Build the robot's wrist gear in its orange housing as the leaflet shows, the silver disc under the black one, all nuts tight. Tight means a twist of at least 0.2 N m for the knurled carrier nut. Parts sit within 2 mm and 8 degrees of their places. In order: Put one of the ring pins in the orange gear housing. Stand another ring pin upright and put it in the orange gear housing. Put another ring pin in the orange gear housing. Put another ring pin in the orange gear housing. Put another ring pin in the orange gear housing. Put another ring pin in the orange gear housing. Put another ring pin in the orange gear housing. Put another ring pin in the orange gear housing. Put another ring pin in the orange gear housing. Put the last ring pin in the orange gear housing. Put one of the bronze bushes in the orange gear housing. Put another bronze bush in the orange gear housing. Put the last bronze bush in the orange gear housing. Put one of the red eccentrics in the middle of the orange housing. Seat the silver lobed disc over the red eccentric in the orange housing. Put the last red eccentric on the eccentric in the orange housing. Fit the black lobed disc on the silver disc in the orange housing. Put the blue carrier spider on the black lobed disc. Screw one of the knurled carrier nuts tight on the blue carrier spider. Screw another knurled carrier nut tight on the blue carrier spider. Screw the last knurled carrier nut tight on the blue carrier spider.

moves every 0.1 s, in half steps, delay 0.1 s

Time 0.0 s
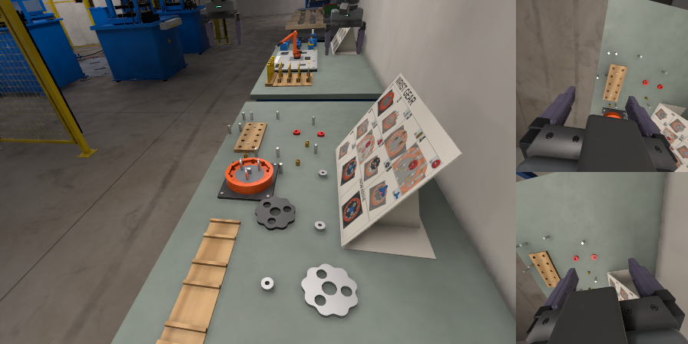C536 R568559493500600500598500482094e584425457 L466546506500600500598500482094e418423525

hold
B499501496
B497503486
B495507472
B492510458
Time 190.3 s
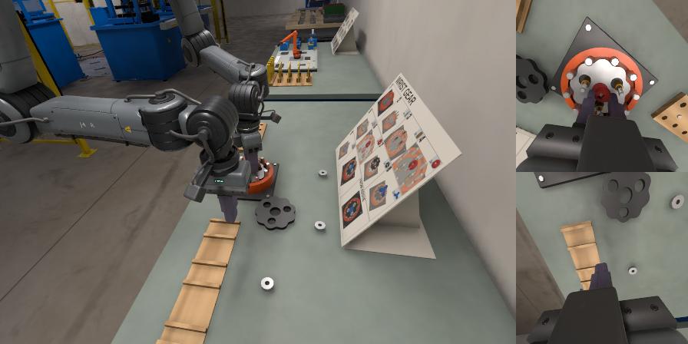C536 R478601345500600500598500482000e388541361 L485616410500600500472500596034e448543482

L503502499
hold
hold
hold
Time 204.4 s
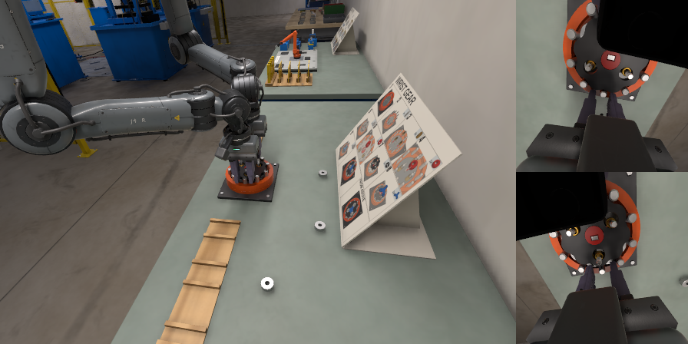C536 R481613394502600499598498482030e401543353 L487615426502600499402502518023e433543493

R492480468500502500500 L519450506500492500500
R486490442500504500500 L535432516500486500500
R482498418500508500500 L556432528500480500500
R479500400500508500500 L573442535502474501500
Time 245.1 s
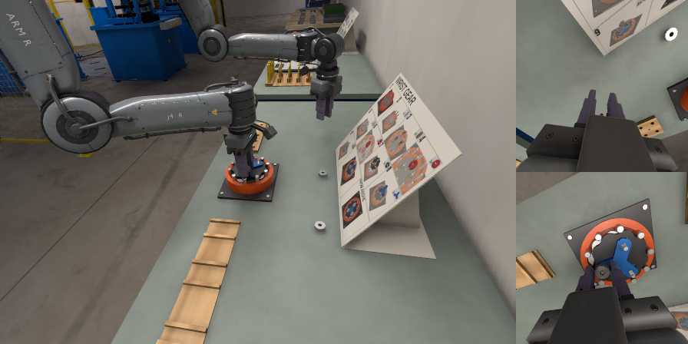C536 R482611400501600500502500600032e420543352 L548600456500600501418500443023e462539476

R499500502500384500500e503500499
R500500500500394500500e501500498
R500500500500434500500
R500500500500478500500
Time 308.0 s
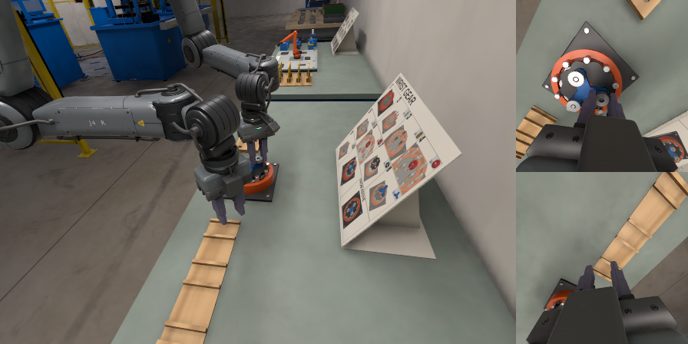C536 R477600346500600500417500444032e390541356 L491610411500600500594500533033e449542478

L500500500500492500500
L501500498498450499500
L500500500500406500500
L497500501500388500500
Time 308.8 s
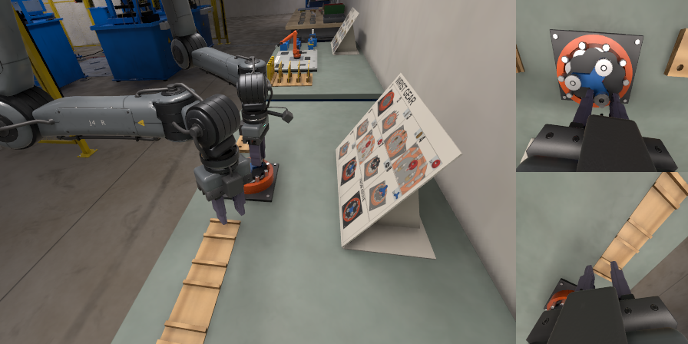C536 R477600346500600500417500444032e390541356 L491610411500600499508501600032e438544479

L500500500500386500500
L500500500500386500500
L501500498500384500500
L502500501500384500500
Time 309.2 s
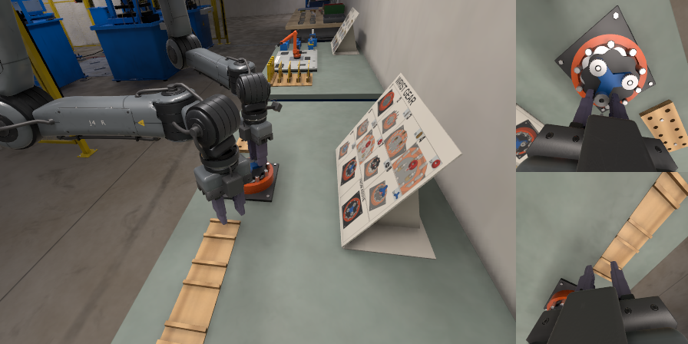C536 R477600346500600500417500444032e390541356 L491610411500600500427500569032e434544480

L500500500500386500500
L500500500500386500500
L500500500500386500500
L500500500500386500500
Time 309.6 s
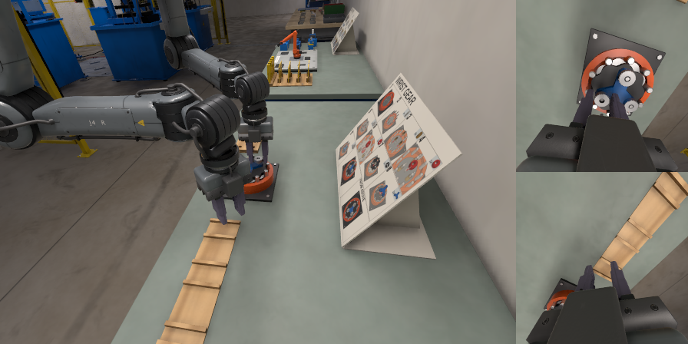C536 R477600346500600500417500444032e390541356 L491610411500600499401500486032e432544480

L500500500500384500500
L500500500500384500500
L502500501500386500500e506500475
L502500501500386500500
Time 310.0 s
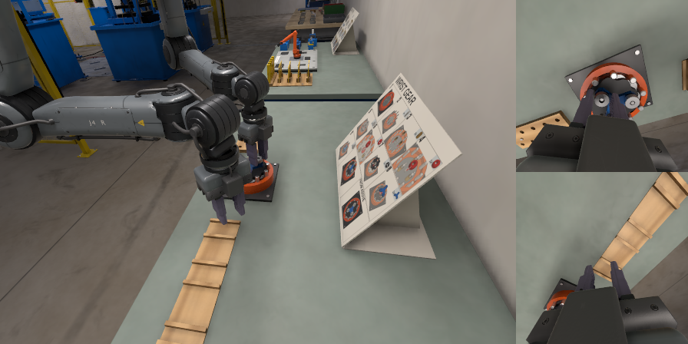C536 R477600346500600500417500444032e390541356 L491610412500600499459499409032e432544476

L501500498500386500500
L500500500502386501500
L500500500501384503500
L501500498500384500500
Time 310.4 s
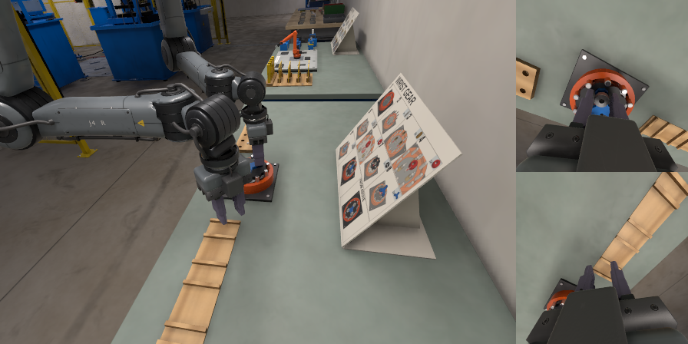C536 R477600346500600500417500444032e390541356 L491610411500600500535499406032e433543468

L500500500500386500500e497494472
L497500501500386500500e500498494
L501500503502386501500e502500505
L500500500500384500500e502500501
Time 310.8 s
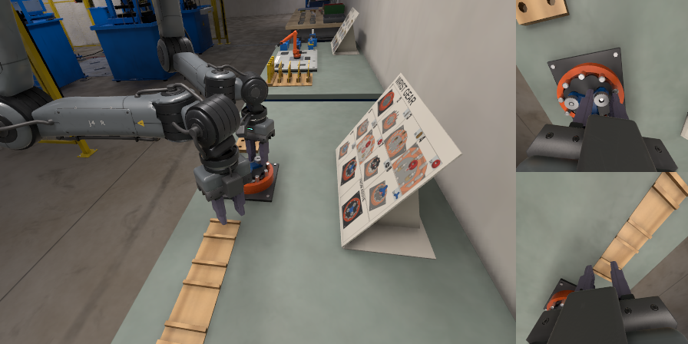C536 R477600346500600500417500444032e390541356 L491610411500600500595499468032e433543465

L500500500500384500500e499500497
L498500499499384502500e499502502
L502500501500392500500e501500504
L502500501500434500500
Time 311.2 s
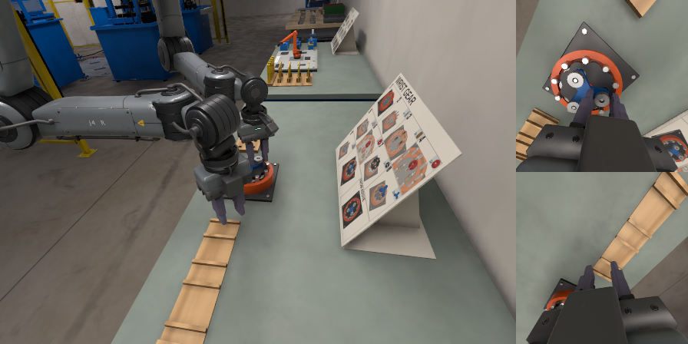C536 R477600346500600500417500444032e390541356 L491610411500600500585500553032e433543465

L500500500500478500500
hold
hold
L500500500500500500468
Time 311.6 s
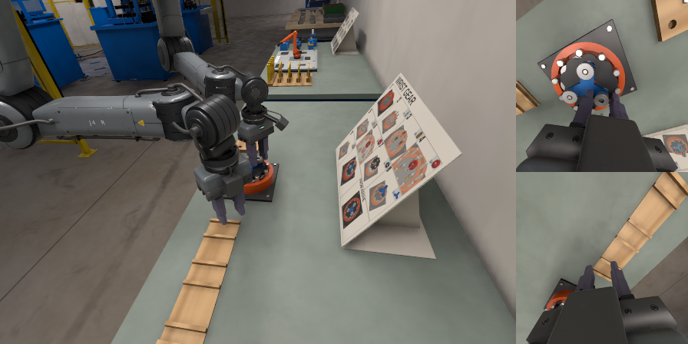C536 R477600346500600500417500444032e390541356 L491610411500600500573500569032e432542465

hold
hold
hold
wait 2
L502500501500508500500
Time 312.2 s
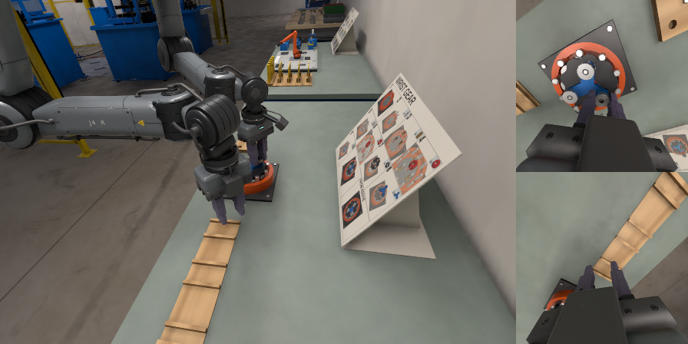C536 R477600346500600500417500444032e390541356 L491610411500600500573500568025e432542464

L502500501500550500500
L502500501500594500500
L502500501501612498500
L502500501501616498500
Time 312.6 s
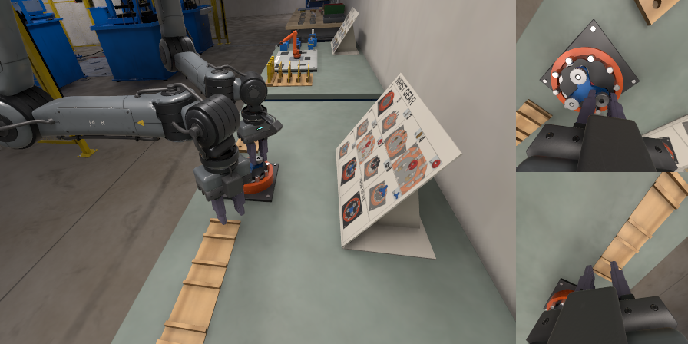C536 R477600346500600500417500444032e390541356 L491610411500600500596500527024e433543471

L502500501500618500500
L502500501501618498500
L502500501501618498500
L502500501501618498500
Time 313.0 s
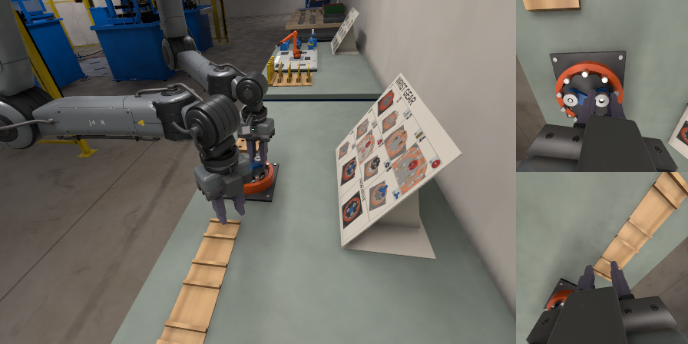C536 R477600346500600500417500444032e390541356 L491611411500600500581500442024e433544477

L502500501501616498500
L502500501500616500500
L502500501500618500500
L502500501501618498500
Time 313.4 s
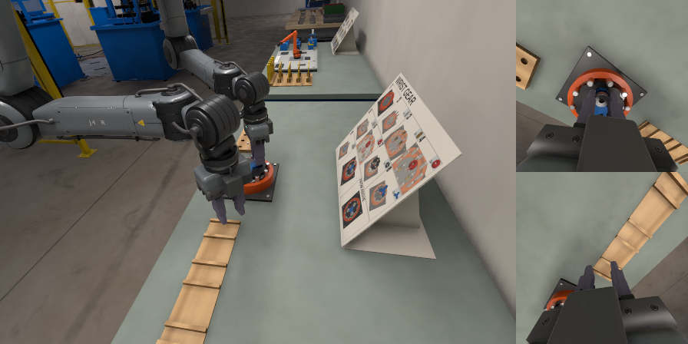C536 R477600346500600500417500444032e390541356 L491611411500600500506500400024e433544480

L502500501501616498500
L502500501501616498500
L502500501501616498500
L502500501500618500500
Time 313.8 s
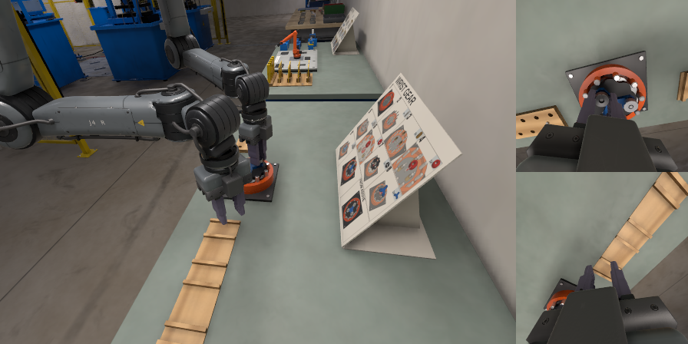C536 R477600346500600500417500444032e390541356 L491611411500600499419500442024e434544480

L502500501501618498500
L502500501501616498500
L502500501501616498500e532500492
L502500501501618498500
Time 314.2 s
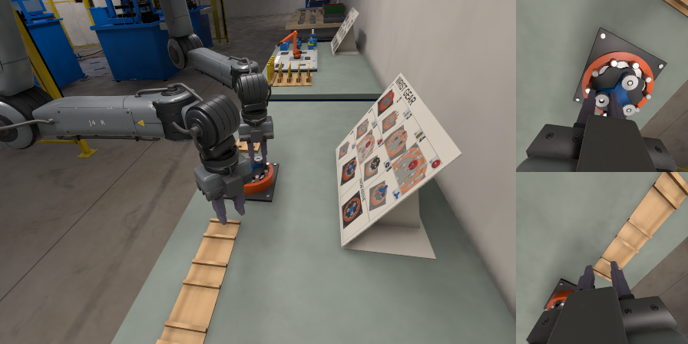C536 R477600346500600500417500444032e390541356 L491611411500600500401500516024e439544479

L502500501501618498500
L502500501501618498500
L502500501501616498500
L502500501501616498500e530494506
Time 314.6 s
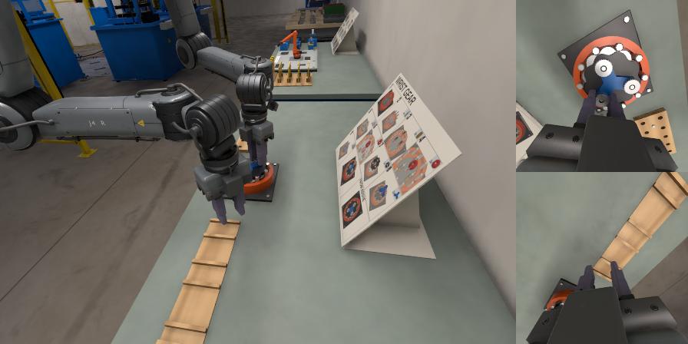C536 R477600346500600500417500444032e390541356 L491611411500600500451500587024e448543478

L502500501501618498500e511496506
L502500501498618499500e506498506
L502500501500616500500e501500503
L502500501501616498500e497500501
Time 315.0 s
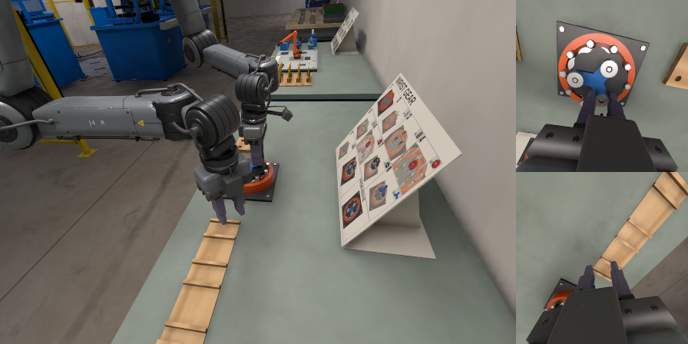C536 R477600346500600500417500444032e390541356 L491611411500600500537500593024e449542478

L502500501500616500500e503500503
L502500501500608500510e504500501
L502500501501566498507
L502500501500522500500
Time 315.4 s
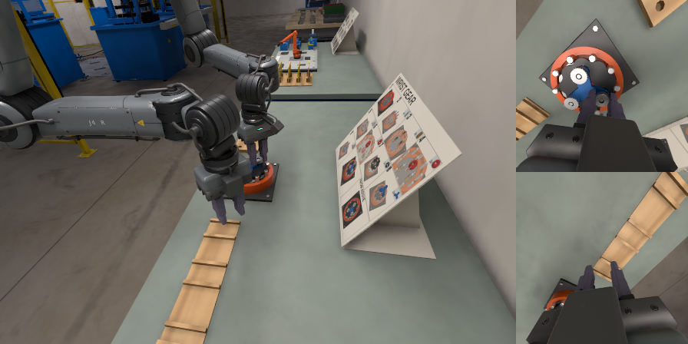C536 R477600346500600500417500444032e390541356 L491611411500600500594500534024e450542479

hold
L498500499500492500500
L498500499501450498500
L498500499500406500500e453508503
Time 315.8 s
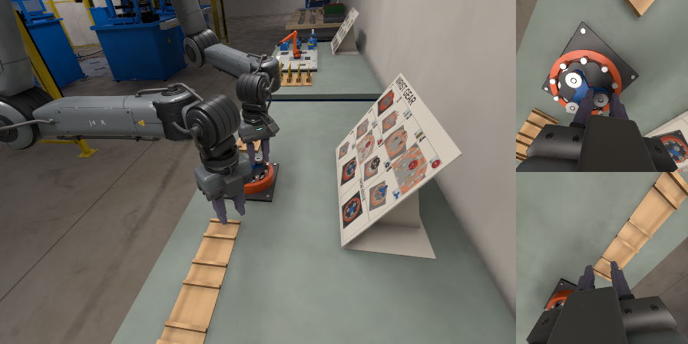C536 R477600346500600500417500444032e390541356 L491611411500600500588500548031e448543478

L498500499498388499500
L498500499500384500500
L502498501500384500500
L501498498500384500500
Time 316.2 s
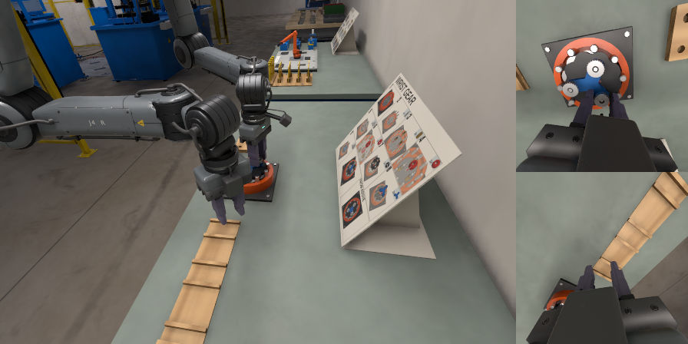C536 R477600346500600500417500444032e390541356 L491611411500600500530500596031e439544479

L500500500500386500500
L500500500501386498500
L501500503501386498500
L500500500500386500500
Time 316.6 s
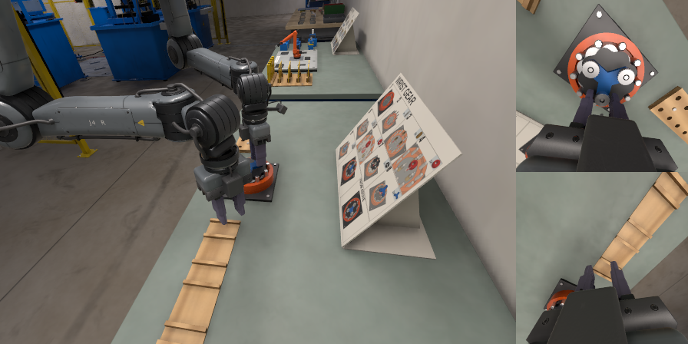C536 R477600346500600500417500444032e390541356 L491611411500600500444500583031e435544480

L498500499500384500500
L501500498500384500500
L502500501500386500500
L500500500500386500500
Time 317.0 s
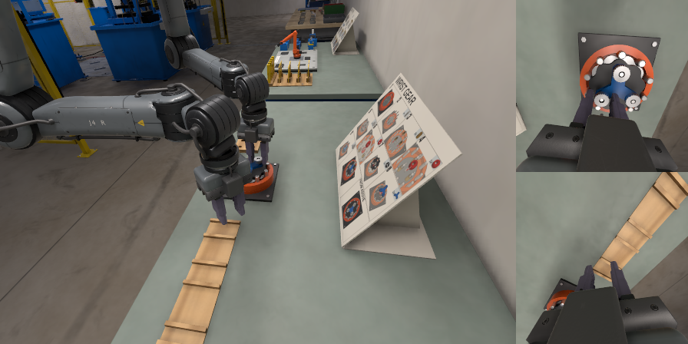C536 R477600346500600500417500444032e390541356 L491611411500600500400500508031e433544480

L500500500500386500500
L500500500500384500500
L500500500500384500500
L500500500500386500500
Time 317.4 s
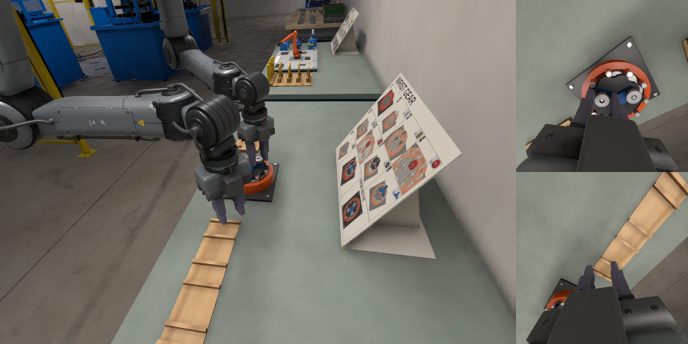C536 R477600346500600500417500444032e390541356 L491611411500600499431500427031e432544478

L500500500500386500500e504500470
L502500501500386500500
L501500498500386500500
L500500500501384503500
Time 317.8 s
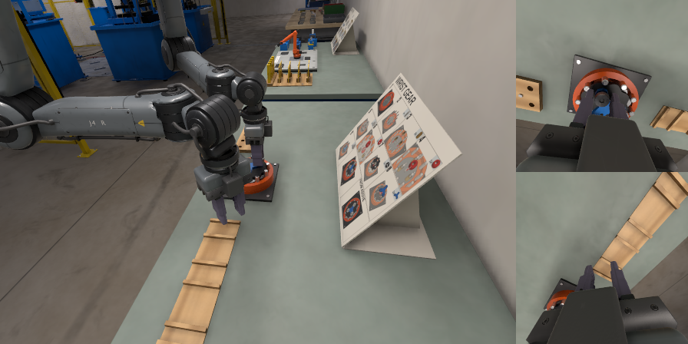C536 R477600346500600500417500444032e390541356 L491611411501600499524499403031e432543470

L500500500501384503500
L500500500500386500500e497494472
L500500500500386500500e500498494
L499500502502386501500e503500503
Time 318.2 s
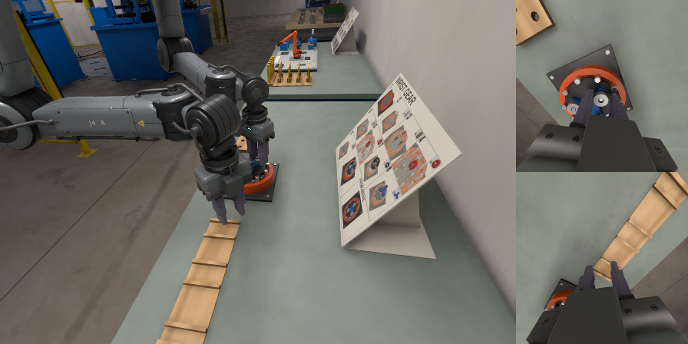C536 R477600346500600500417500444032e390541356 L491611411500600499585499448031e432543464

L500500500500386500500e502500501
L500500500500384500500e499500497
L498500499500384500500e500500500
L500500500500392500500e501500504
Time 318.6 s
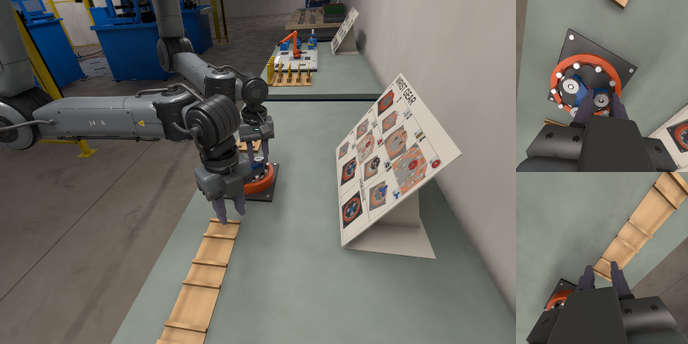C536 R477600346500600500417500444032e390541356 L491611411500600500594500534031e432542464

L500500500500434500500
L500500500500478500500
hold
hold
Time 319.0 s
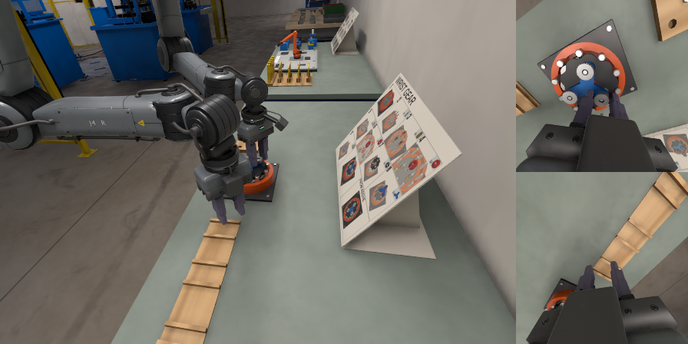C536 R477600346500600500417500444032e390541356 L491611411500600500573500569031e432542464

L500500500500500500468
L500500500
hold
hold
hold
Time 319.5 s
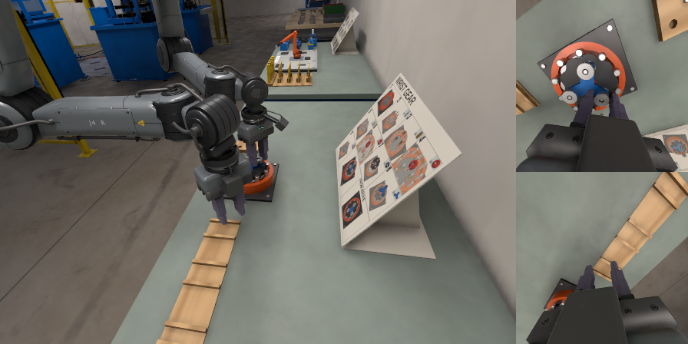C536 R477600346500600500417500444032e390541356 L491611411500600500573500569025e432542464

hold
L500500500500508500500
L502500501500550500500
L502500501500594500500
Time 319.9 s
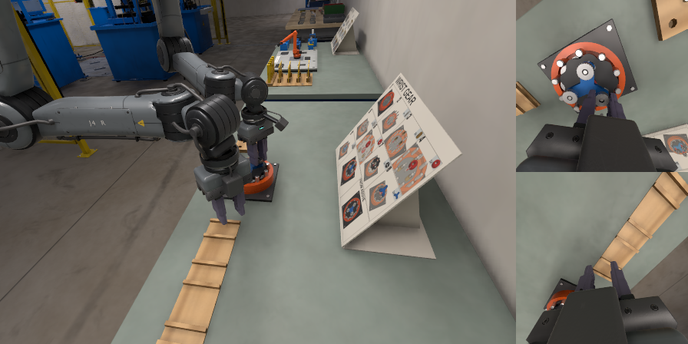C536 R477600346500600500417500444032e390541356 L491611411500600500578500563025e432543466

L502500501500612500500
L502500501501616498500
L502500501501618498500
L502500501501618498500
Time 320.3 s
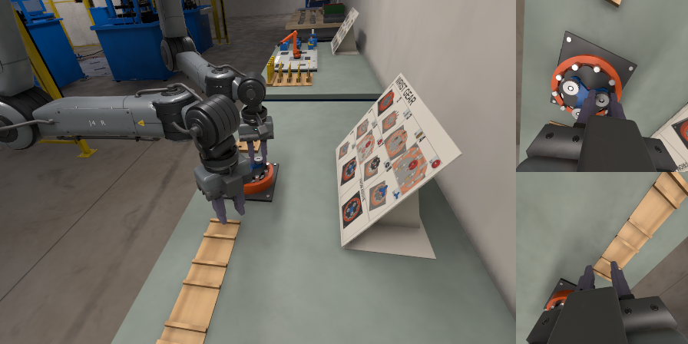C536 R477600346500600500417500444032e390541356 L491611411500600499599500483025e433544474

L502500501501616498500
L502500501501616498500
L502500501501618498500
L502500501501618498500
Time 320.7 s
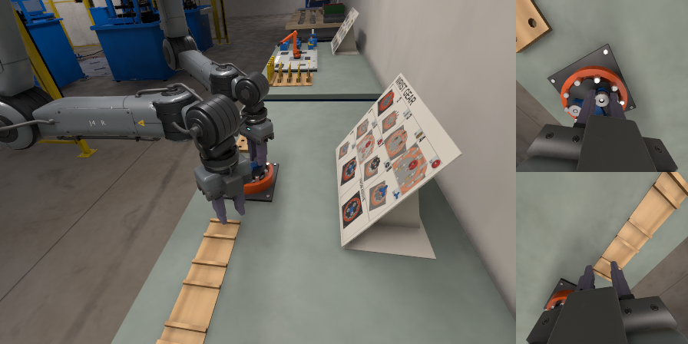C536 R477600346500600500417500444032e390541356 L491611411500600500548500412025e433544478

L502500501501616498500
L502500501500616500500
L502500501500618500500
L503500499501616498500
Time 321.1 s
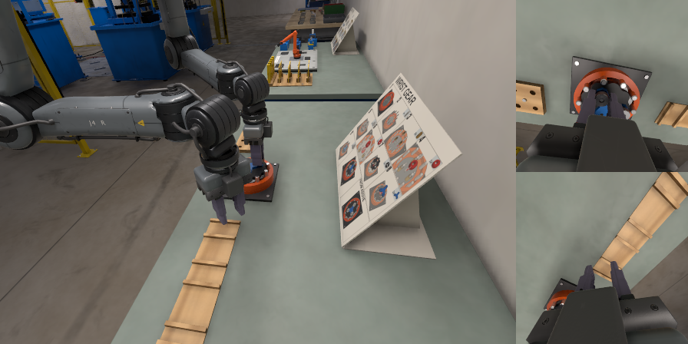C536 R477600346500600500417500444032e390541356 L491611411500600500462500408025e433544480

L503500499501616498500
L503500499500616500500
L503500499500616500500
L503500499501618498500e529498495
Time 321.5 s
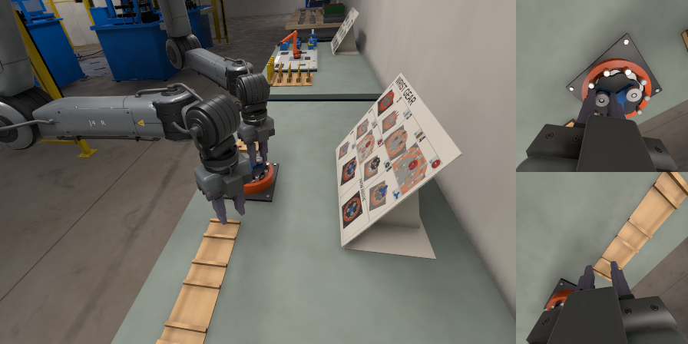C536 R477600346500600500417500444032e390541356 L491611411500600500404500472025e436544480

L503500499499618497500
L501500498498616499500
L501500498501616498500
L501500498501618498500
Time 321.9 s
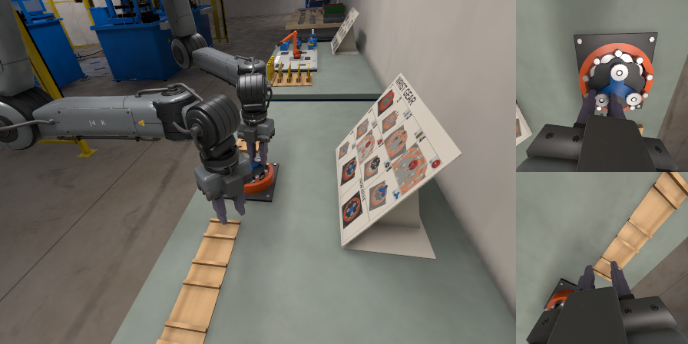C536 R477600346500600500417500444032e390541356 L491611411500600500418500557025e443543479

L500500500500616500500
L500500500500616500500e541492503
L500500500501618498500e519496506
L500500500501616498500e502500505
